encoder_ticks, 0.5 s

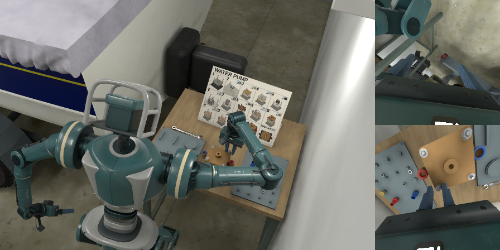R joints 73 72 -74 111 -95 92 -128, 409 -346 928, 0 0 -100, 23 97 0, 22. L joints 5 57 -119 63 -104 -66 -159, 83 390 557, 61 -46 -64, 18 87 -46, 110. Torso joints 382. Base. Camera -761 -391 2283, 67 15 -72, 27 -96 6
2880,2865,1204,3313,968,3091,589,22,2108,2698,689,2767,870,1296,238,110,382,0,0,2048

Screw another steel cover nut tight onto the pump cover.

2888,2868,1195,3315,969,3088,1094,8,2108,2698,689,2767,870,1296,238,110,382,0,0,2048
